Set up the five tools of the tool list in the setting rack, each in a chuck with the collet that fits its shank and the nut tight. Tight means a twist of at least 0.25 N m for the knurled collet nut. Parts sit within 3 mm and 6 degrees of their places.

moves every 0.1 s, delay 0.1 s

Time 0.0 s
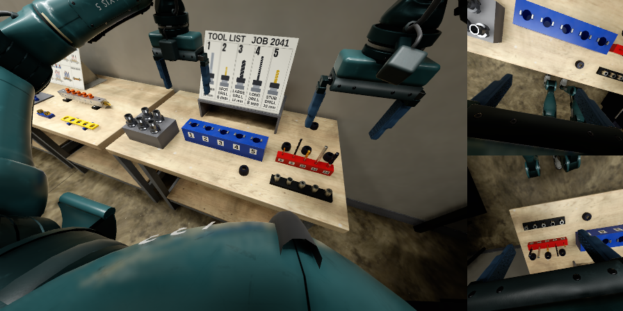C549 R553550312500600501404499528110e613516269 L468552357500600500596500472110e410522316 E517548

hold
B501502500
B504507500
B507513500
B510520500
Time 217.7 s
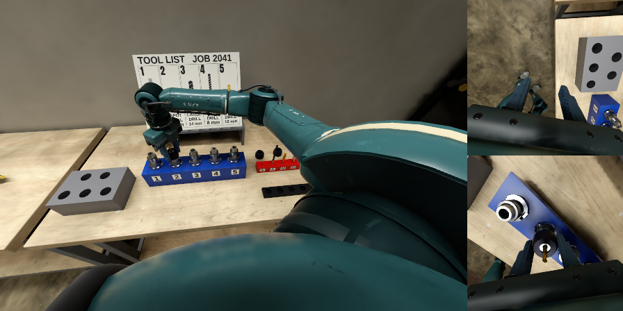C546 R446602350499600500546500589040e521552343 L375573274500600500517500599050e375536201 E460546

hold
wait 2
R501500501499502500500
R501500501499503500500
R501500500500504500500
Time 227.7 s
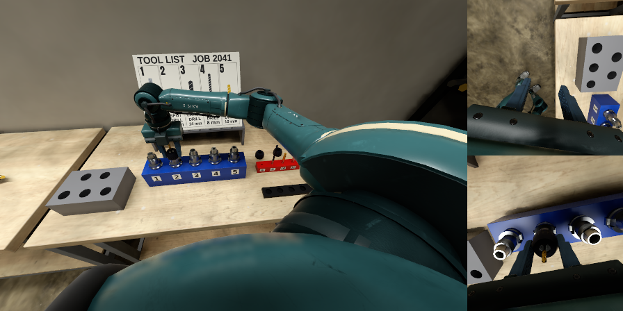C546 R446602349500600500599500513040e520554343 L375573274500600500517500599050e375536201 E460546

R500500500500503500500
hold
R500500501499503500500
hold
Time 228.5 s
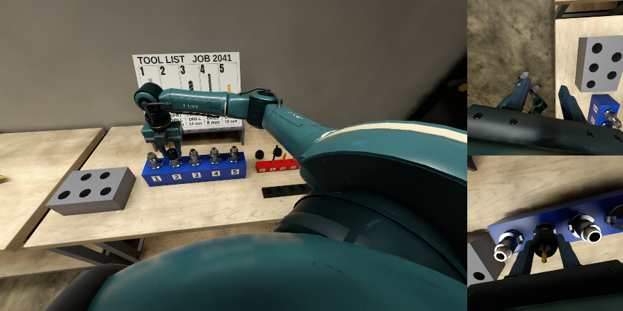C546 R446602349499600500599501510040e520554343 L375573274500600500517500599050e375536201 E460546

hold
R500500501500503500500
R500500501500504500500
R500500500500505500500
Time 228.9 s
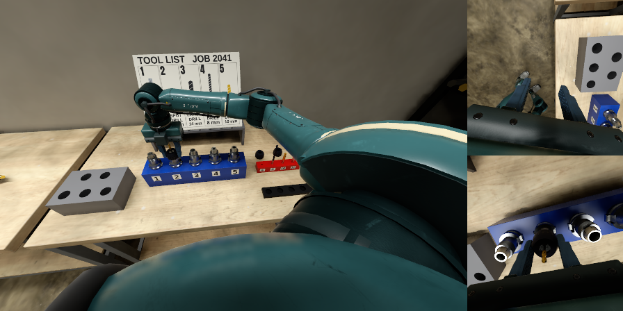C546 R446602349500600500600500508040e520554343 L375573274500600500517500599050e375536201 E460546

R501500500500505501500
R501500500500505501500
R501500500499505500500
R501500500499505500500
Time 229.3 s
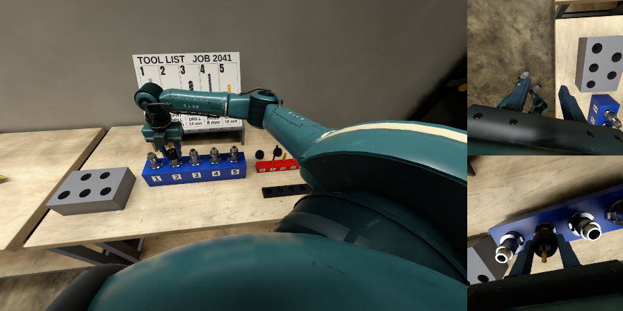C546 R447602348499600500600501504040e521554343 L375574274500600500517500599050e375536201 E460546

R501500500499505500500
R501500500500505500500
R500500500500505500500
R500500500499505500500
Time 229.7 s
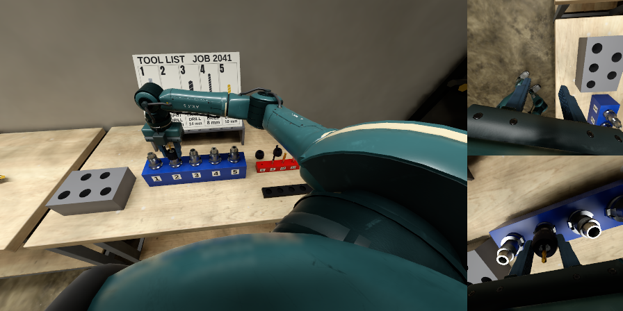C546 R447602348499600500600501498040e521554343 L375574274500600500517500599050e375536201 E460546

R500500500499505500500
R501500500500505500500
R500500500500505500500
R500500501499505500500
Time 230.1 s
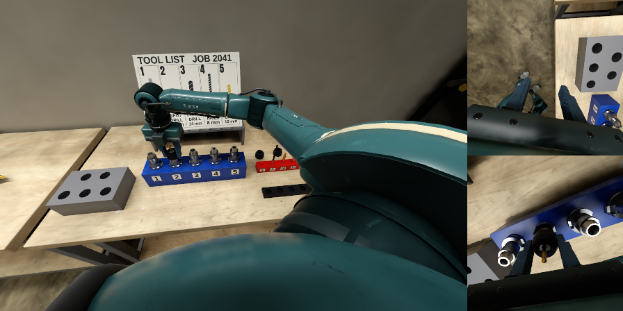C546 R447602348499600500600501494040e520554343 L375574274500600500517500599050e375536201 E460546

R500500501499505500500
R500500501500505500500
R500500500500506500500
R500500500500506500500
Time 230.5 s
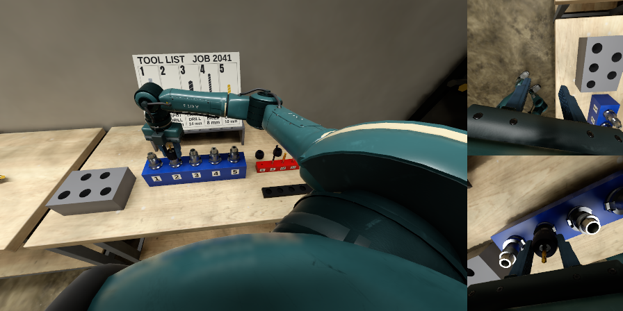C546 R446602348499600499599501489040e520554343 L375573274500600500517500599050e375536201 E460546

R500500500500499500500
hold
hold
hold
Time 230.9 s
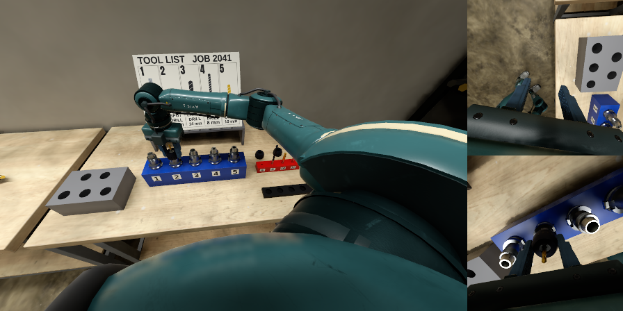C546 R447602348500600499599500488040e520554343 L375573274500600500517500599050e375536201 E460546

hold
R500500500500500500514
hold
hold
hold
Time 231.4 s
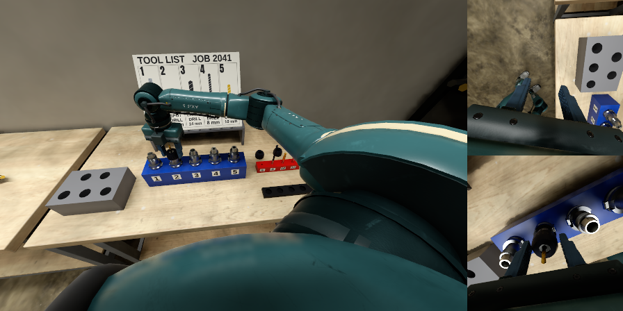C546 R447602348500600499599500488054e520554343 L375573274500600500517500599050e375536201 E460546

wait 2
R500497500
R500492500
R500486500
R500481500
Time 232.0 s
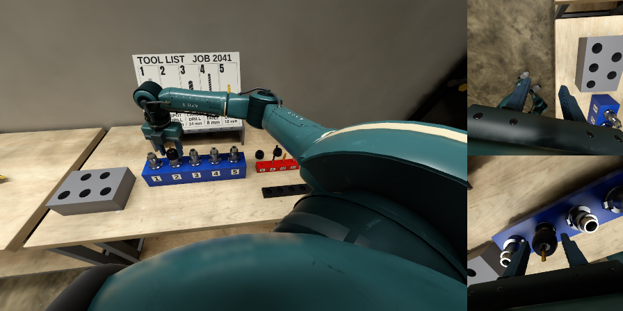C546 R447600348500600499599500488054e520553343 L375573274500600500517500599050e375536201 E460546

R500474499
R501469500500499500500
R508473503500495500500
R516481506500490500500
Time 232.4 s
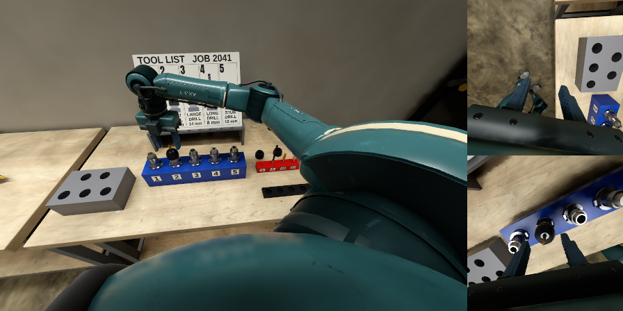C546 R447588348499600500599501490054e520547344 L375574274500600500517500599050e375536201 E460546

R524493509500486500500
R528501510500483500500
R529504511500482500500
R529504511500482500500
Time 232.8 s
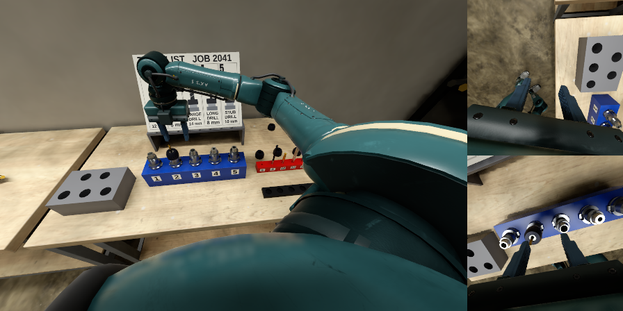C546 R457586352499600500599501512054e531547346 L375573274500600500517500599050e375536201 E460546

R530504510500483499500
R530504510500483499500
R530504510500482500500
R530503510500482500500
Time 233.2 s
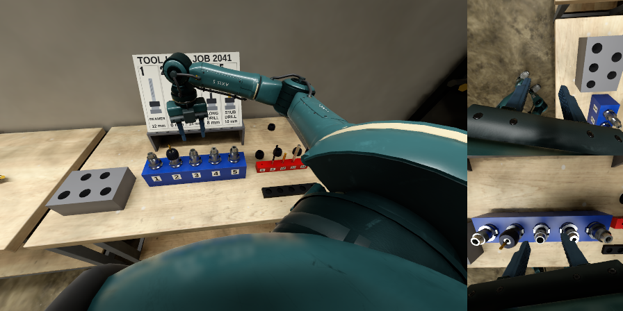C546 R470588357500600500593500537054e544548346 L375573274500600500517500599050e375536201 E460546

R530504511500482500500
R530504511500482500500
R530504511500483499500
R529504510500483499500
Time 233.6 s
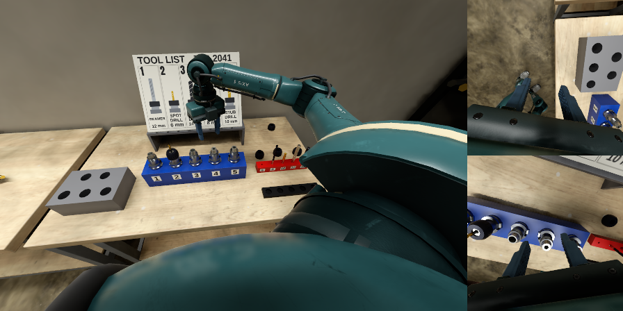C546 R483589362499600500579500561054e556547345 L375574274500600500517500599050e375536201 E460546

R529504510500482500500
R529503510500482500504
R529503510500483500500
R528503510500482500500
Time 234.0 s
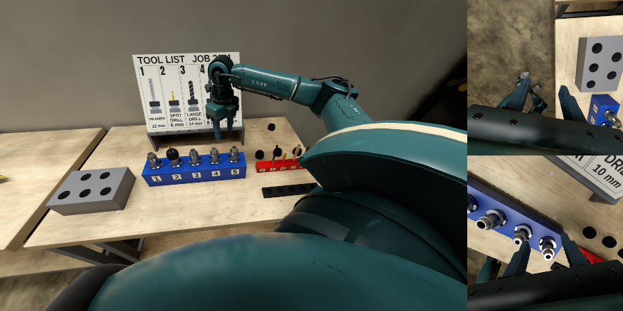C546 R494591366500600500563500578057e564547343 L375573274500600500517500599050e375536201 E460546

R529503511500482500497
R531504512500483499500
R531504511500483499500
R530504510500482500500
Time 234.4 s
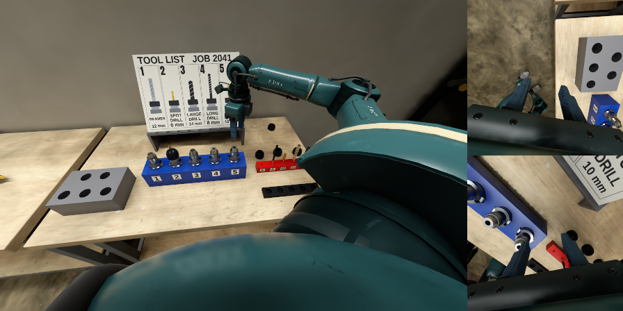C546 R506592371500600500541500591055e574546339 L375573274500600500517500599050e375536201 E460546

R529504510500482500500
R529505511500482500500
R528506510500482500500
R526508509500483500500
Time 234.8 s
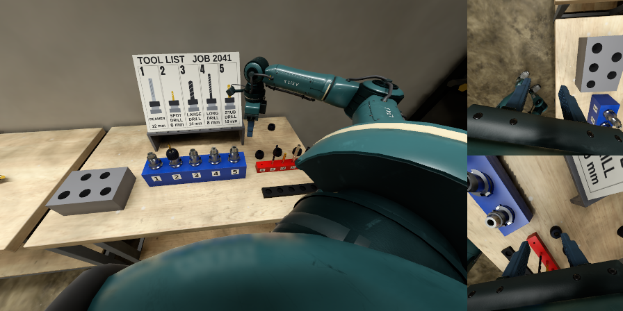C546 R520594376500600500511500599055e584544333 L375573274500600500517500599050e375536201 E460546

R523513508501485500500
R520519507501487500500
R515529505500492500500
R510538503
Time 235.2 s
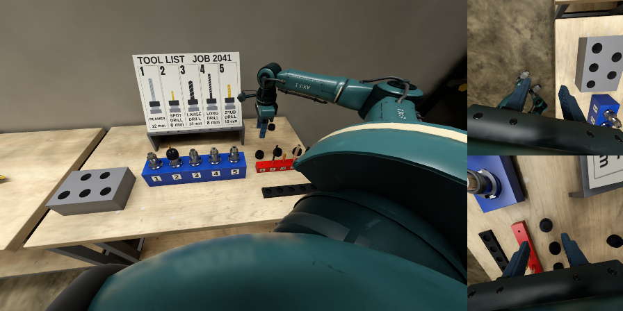C546 R530601379500600501490499599055e588544330 L375573274500600500517500599050e375536201 E460546

R505543502
R501542501
R500538500
R500535499
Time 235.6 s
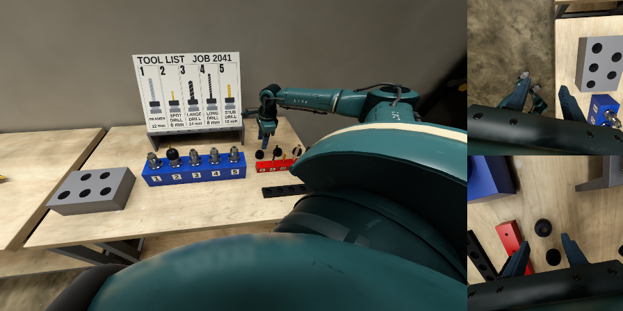C546 R531619380500600500489500599055e587548331 L375573274500600500517500599050e375536201 E460546

R499529499
R499524500
R500517500
R500511500
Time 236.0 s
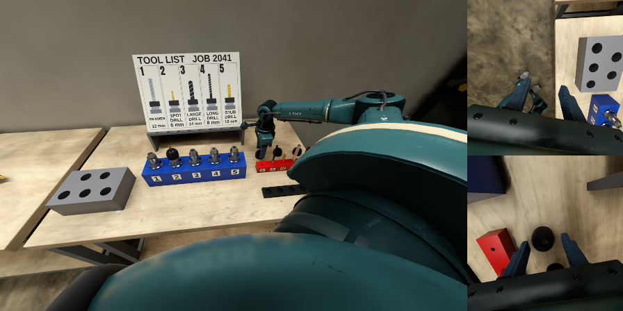C546 R531631380500600500489500599055e585551332 L375573274500600500517500599050e375536201 E460546

hold
hold
hold
hold
R499500499500500500495
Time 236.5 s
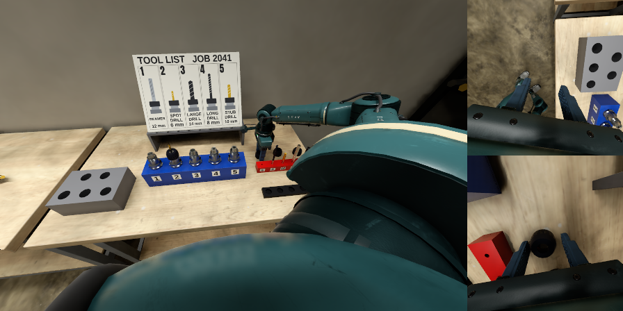C546 R531633380500600500489500599055e585551332 L375573274500600500517500599050e375536201 E460546

R499500497500500500460
R499500498500500500460
R500500500500500500460
R500500500500500500490
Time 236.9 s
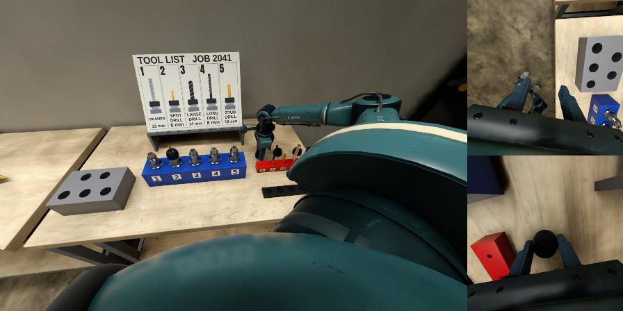C546 R531633379500600500489500599041e585551332 L375573274500600500517500599050e375536201 E460546

R500500500500500500490
R500500500500500500490
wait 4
R500497500
R500493500
R499488500
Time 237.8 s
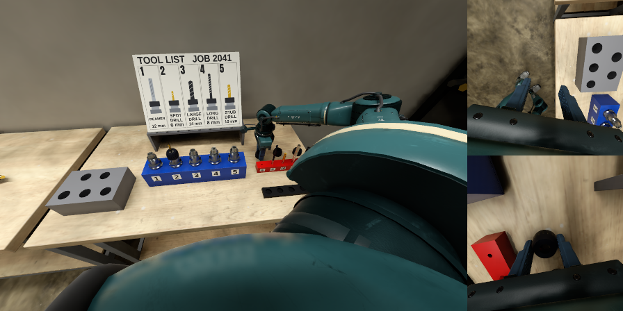C546 R531632379500600500489500599041e585551332 L375573274500600500517500599050e375536201 E460546

R499484500
R499479500
R500474500
R500468500
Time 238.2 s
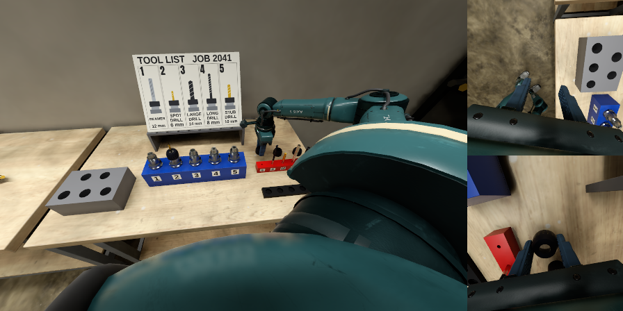C546 R531623379500600500489499599041e587548331 L375573274500600500517500599050e375536201 E460546

R501464500500500499500
R500461500
R498459498
R494458496
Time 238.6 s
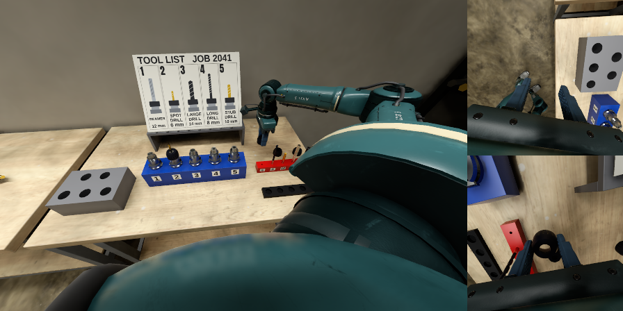C546 R530606379500600501489499599041e589545330 L375573274500600500517500599050e375536201 E460546

R489460494e497492503
R479468489
R470478485
R465489483
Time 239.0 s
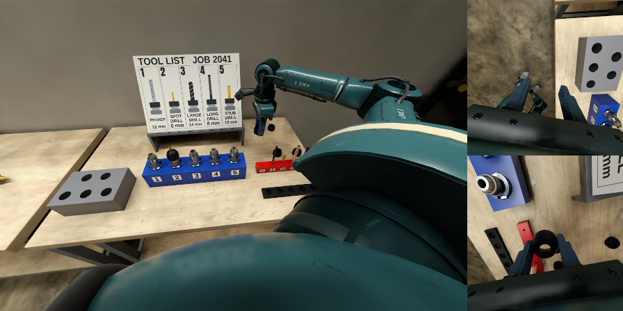C546 R522593374501600501489499599041e585544332 L375574274500600500517500599050e375536201 E460546

R463496482
R462499481
R462499480e476503513
R462499480
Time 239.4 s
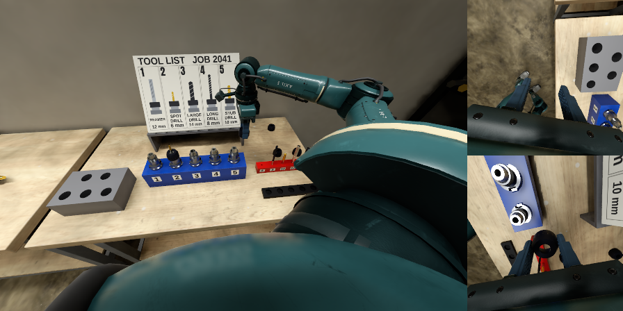C546 R506592366501600501489500599041e576546338 L375574274500600500517500599050e375536201 E460546

R462499480
R464500481
R466500483
R470500485
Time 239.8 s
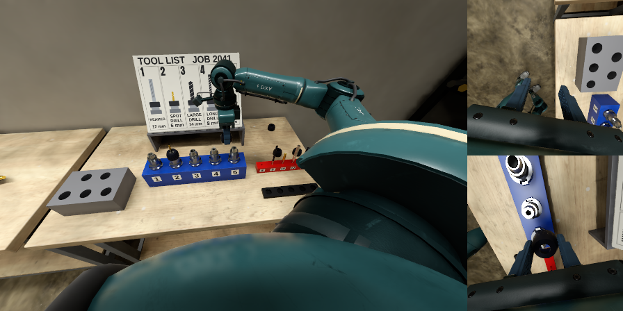C546 R490592358501600501489500599041e563548343 L375574274500600500517500599050e375536201 E460546

R475501488
R482505492
R489508495
R495509497
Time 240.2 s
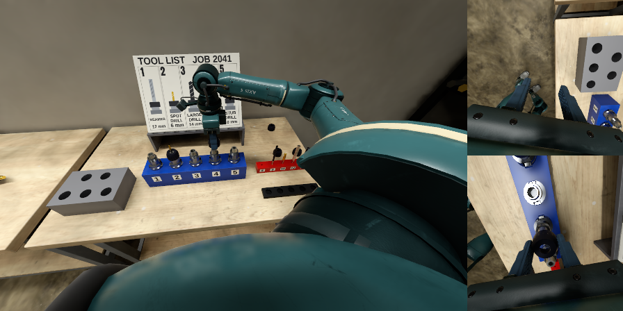C546 R482594354501600501489500599041e556550345 L375574274500600500517500599050e375536201 E460546

R498507499
R500504499
hold
hold
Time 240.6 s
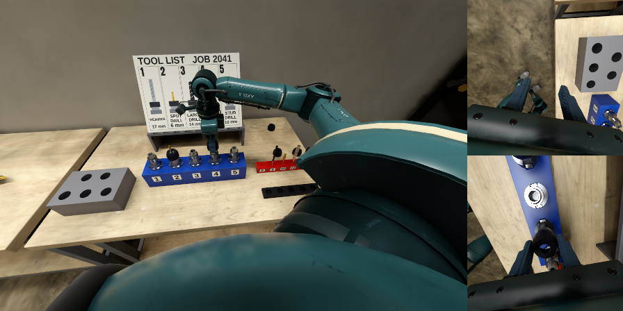C546 R481596354501600500489500599041e556551344 L375574274500600500517500599050e375536201 E460546

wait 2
R500501500
R501501500
R502502500
R501503500
R501504500
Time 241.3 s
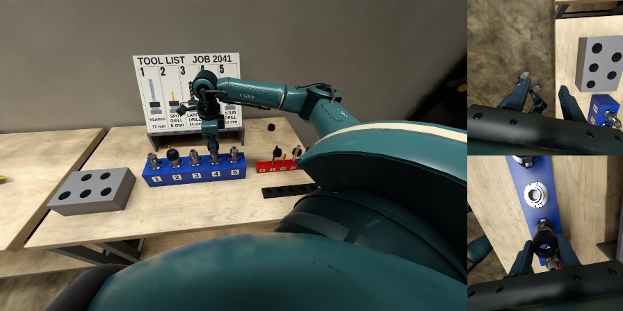C546 R482596354501600500489500599041e556551344 L375574274500600500517500599050e375536201 E460546

R500503500
R500503500
R500503500
R500503500
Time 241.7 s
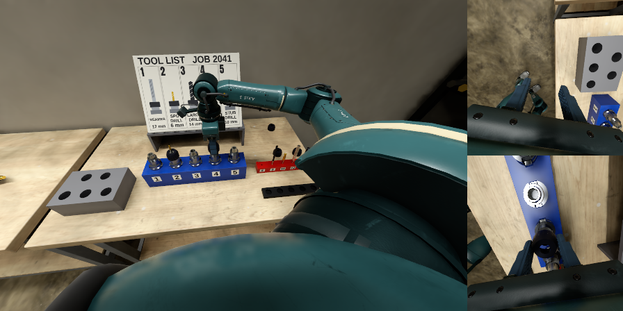C546 R482598354501600500489500599041e557552344 L375574274500600500517500599050e375536201 E460546

R500503500
R500504500
R500504500
R499503500
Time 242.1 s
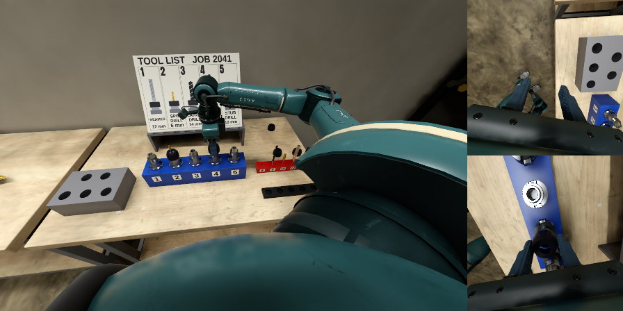C546 R482600354501600501489500599041e557552344 L375574274500600500517500599050e375536201 E460546

R499503500e500498501
R500504500
R500503501
R500503501
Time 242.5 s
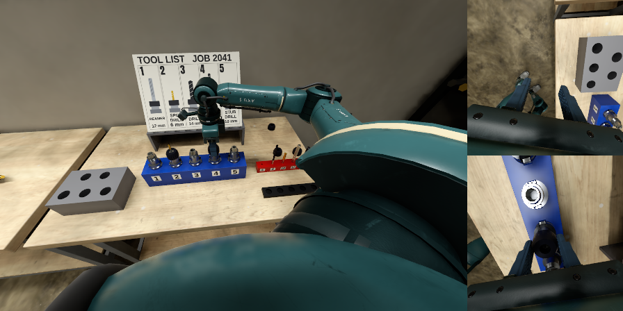C546 R480601356501600500489500599041e555552346 L373574276500600500517500599050e374536203 E460546

R500503501
R500503501
R500500501
hold
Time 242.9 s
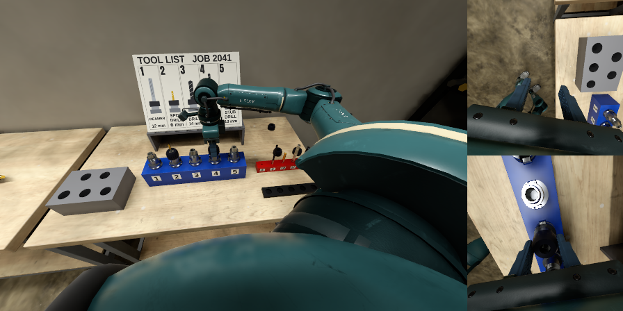C546 R480601356500600500489500599041e555552346 L373574276500600500517500599050e374536203 E460546

hold
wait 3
R500500501500505500500
R500501501500514500500
R500502501501526500500
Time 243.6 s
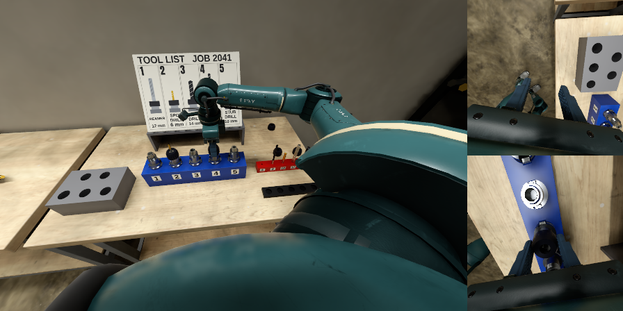C546 R480601356500600500494500600041e555552346 L373574276500600500517500599050e374536203 E460546

R500502501501538500500
R500502501500546500500
R500501501500548499500
R500502501500549499500
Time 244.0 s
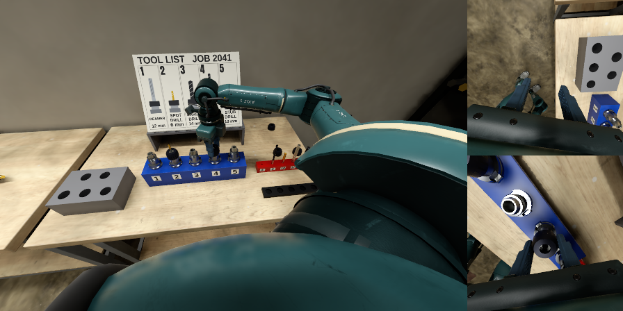C546 R481601356500600500549500587041e555553346 L373574276500600500517500599050e374536203 E460546

R500502501500549500500
R500502501500550500500
R500502501500549500500
R500502501500549500500
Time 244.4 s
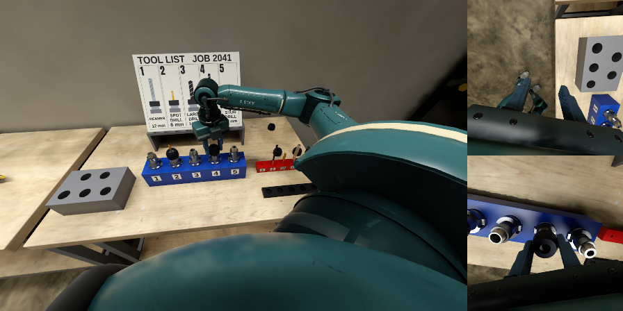C546 R482601355500600500591500541041e555554346 L373574276500600500517500599050e374536203 E460546

R500502501500549500500
R500502501500549500500
R500502501500549500500
R500501501500549500500
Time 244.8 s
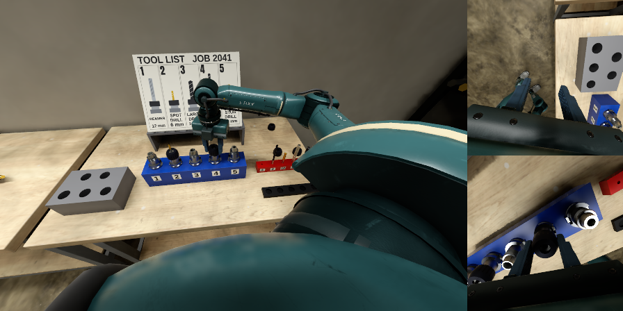C546 R482602354500600499593500463041e554556346 L373574276500600500517500599050e374536203 E460546

R500502501500549500500
R500502501500544500500
R500502501500534500500
R500502501500523500500
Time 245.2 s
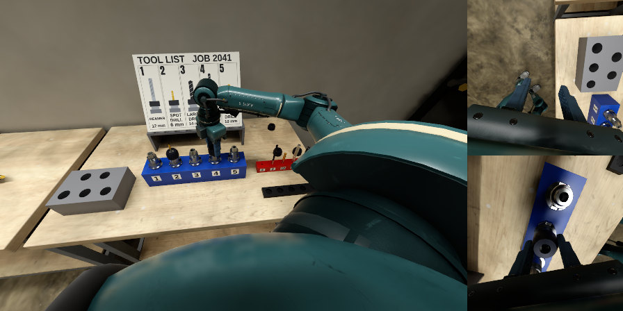C546 R481602353500600499550499413041e554557345 L373574276500600500517500599050e374536203 E460546

R500502501500512500500
hold
hold
R500500500
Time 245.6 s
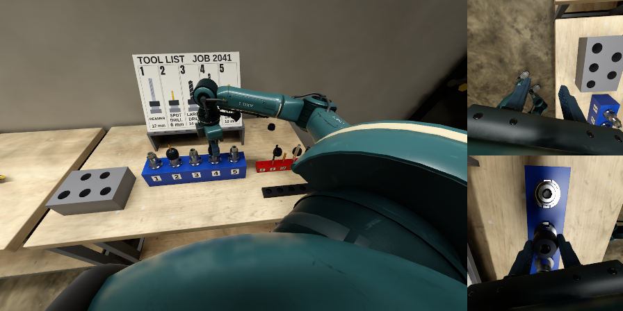C546 R481602353500600499536499407041e554558345 L373574276500600500517500599050e374536203 E460546

hold
hold
hold
R500500501500500500514
R500500501500500500508
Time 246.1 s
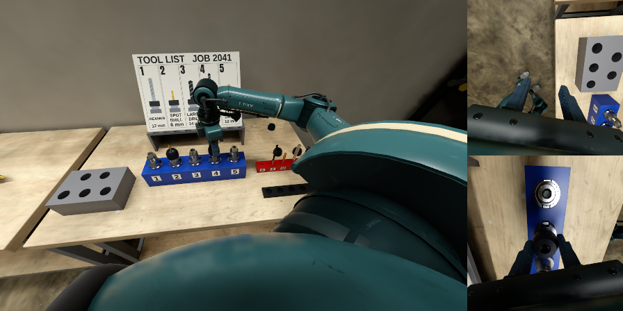C546 R481602353500600500536500407041e554558345 L373574276500600500517500599050e374536203 E460546

hold
hold
hold
R500501499500492500500
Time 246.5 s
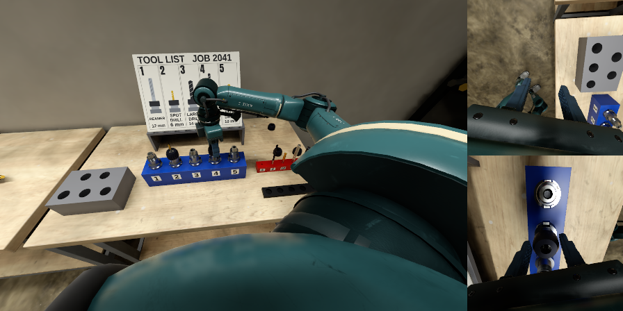C546 R481602353500600500536500407049e554558345 L373574276500600500517500599050e374536203 E460546

R500502500500481500500
R501501500500468500500
R501500500500457500500
R500500500499451500500
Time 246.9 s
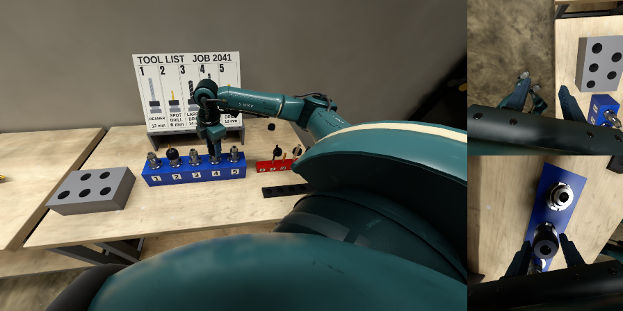C546 R482602354500600500573500432049e554557345 L373574276500600500517500599050e374536203 E460546

R500500500499448500500
R500500500500448500500
R500500500500448501500
R500500500500449501500
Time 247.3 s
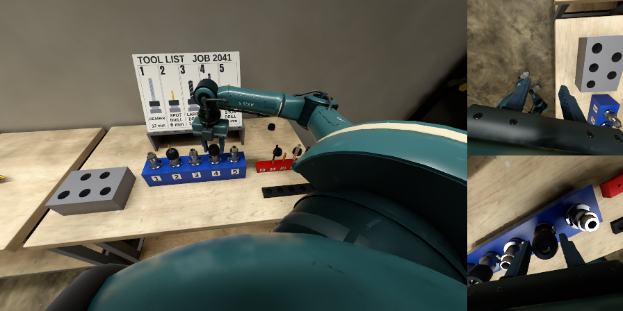C546 R482602355500600499600500502049e554556345 L373574276500600500517500599050e374536203 E460546

R500500500500449500500
R499500500500448500500
R499500500500449500500
R500501500500448500500
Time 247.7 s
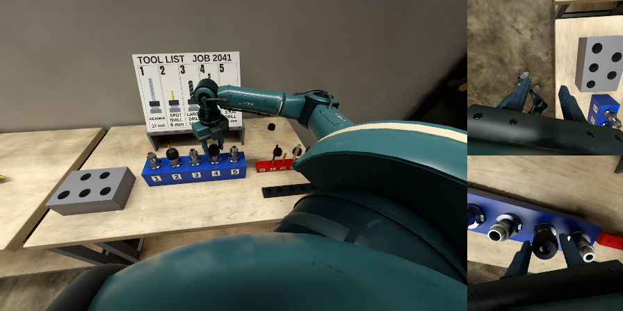C546 R481602356501600500571500571049e554555346 L373574276500600500517500599050e374536203 E460546

R501501500500448500500
R501500500500448500500e502494501
R500499500500449500500
R499500500500449500500
